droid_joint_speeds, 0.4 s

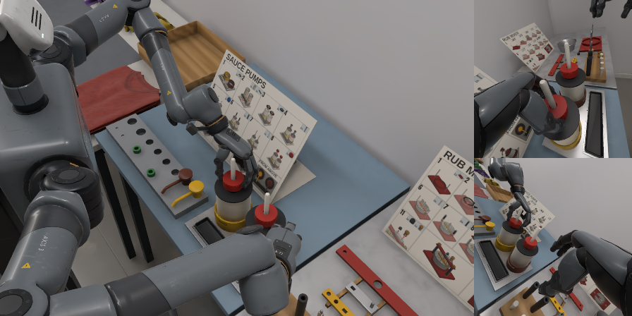R joints 81 128 -90 126 151 -42 -57, 430 -355 1143, 12 24 -96, 68 68 26, 73, tips 16 2 123, 28 91 125, 6 91 124, -13 40 66. L joints 82 60 -100 128 40 -30 86, 452 -53 1040, -21 -31 -93, -83 56 0, 48, tips 17 -13 124, 26 -78 124, 6 -78 125, -13 -42 57. Torso joints 759. Base. Camera 195 -784 1967, 23 63 -74, 94 -35 0

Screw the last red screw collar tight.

[0.00, 0.00, 0.00, 0.00, 0.00, 0.00, 0.00, 0.25, 0.000, 0.000, 0.000, 0.000, 0.000, 0.000, 0.000, 0.000, 0.000, 0.000, 0.000, 0.000, 0.52, -0.10, -0.42, -0.14, 0.81, 0.56, -0.83, 0.65, 0.000, 0.000, 0.000, 0.000, 0.000, 0.000, 0.000, 0.000, 0.000, 0.000, 0.000, 0.000, 0.001, 0.000, 0.000, 0.000]
